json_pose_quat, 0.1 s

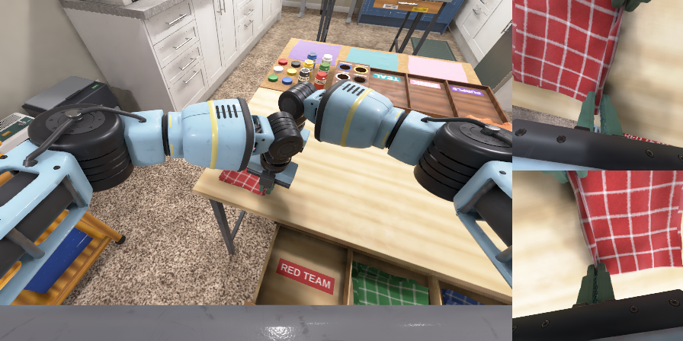R 624 -74 784, 4 11 -99, 37 92 12, 3. L 509 -27 784, 5 11 -99, -37 -92 -12, 10. Base. Head 0 53. Camera 199 0 1272, 61 0 -80, 0 -100 0
{"right": {"position": [0.624, -0.074, 0.784], "rotation": [0.011, 0.188, 0.980, 0.059], "gripper": 0.003}, "left": {"position": [0.509, -0.027, 0.784], "rotation": [0.059, -0.980, 0.188, -0.012], "gripper": 0.010}, "base": [0.000, 0.000, 0.000], "head": [0.000, 0.921]}

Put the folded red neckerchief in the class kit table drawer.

{"right": {"position": [0.615, -0.097, 0.785], "rotation": [0.008, 0.184, 0.982, 0.050], "gripper": 0.001}, "left": {"position": [0.499, -0.055, 0.784], "rotation": [0.050, -0.982, 0.184, -0.009], "gripper": 0.005}}
